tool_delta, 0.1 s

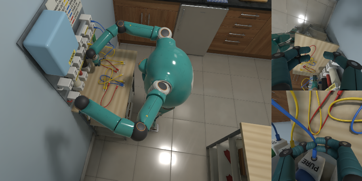R -314 1148 921, 1 89 45, 0 45 -89, 0, tips 0 -11 130, 12 4 131, -12 5 131. L -262 978 385, -2 98 17, -99 0 -10, 30, tips 0 25 129, 12 -23 130, -12 -23 131. Base. Camera 2109, 0 88 48, 100 0 0

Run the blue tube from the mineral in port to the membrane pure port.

R493498500500500501500t500507496i500495497m500494497 L500501501500500500501t500500501i500500500m500500500 B500500500
